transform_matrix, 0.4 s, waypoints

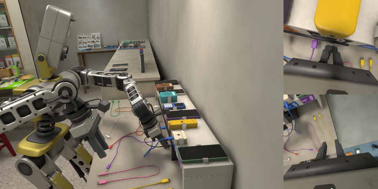R 436 -343 235, 36 7 -93, 20 -98 0, 27. L 583 -45 61, 46 13 -88, 27 -96 0, 15. Base. Camera 687 -812 610, -23 90 -37, 97 23 -6
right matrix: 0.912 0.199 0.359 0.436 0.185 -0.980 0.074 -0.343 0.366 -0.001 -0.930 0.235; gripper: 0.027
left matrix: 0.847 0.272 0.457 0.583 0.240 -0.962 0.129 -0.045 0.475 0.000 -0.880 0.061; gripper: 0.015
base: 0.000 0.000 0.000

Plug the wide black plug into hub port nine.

right matrix: 0.912 0.199 0.358 0.437 0.185 -0.980 0.074 -0.343 0.365 -0.001 -0.931 0.235
left matrix: 0.834 0.269 0.482 0.593 0.234 -0.963 0.134 -0.042 0.500 0.001 -0.866 0.061; gripper: 0.000
